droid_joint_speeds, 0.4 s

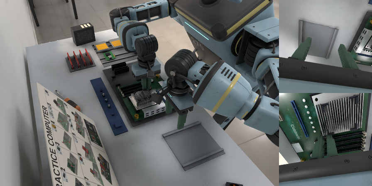R joints 113 11 -85 106 -96 96 4, 411 21 68, 0 0 -100, 100 0 0, 8. L joints 116 62 -71 121 96 -104 60, 432 292 153, 1 0 -100, 1 -100 0, 67. Torso joints 357. Base. Camera 739 734 732, -29 -69 -66, -92 40 -2

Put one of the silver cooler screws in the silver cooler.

[-0.01, 0.01, -0.01, 0.01, -0.01, -0.01, 0.02, 0.95, 0.00, 0.00, 0.00, 0.00, 0.00, 0.00, 0.00, 0.39, 0.000, 0.000, 0.000, 0.000]
